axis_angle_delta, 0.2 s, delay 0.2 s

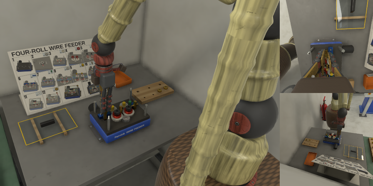R 502 189 136, 0 0 -100, 99 12 0, 11. Base. Camera -198 441 726, 71 -42 -57, -46 -88 8

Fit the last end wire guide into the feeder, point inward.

position: 0.1 -0.2 0.0; gripper: 0.0
base: 0.0 0.0 0.0
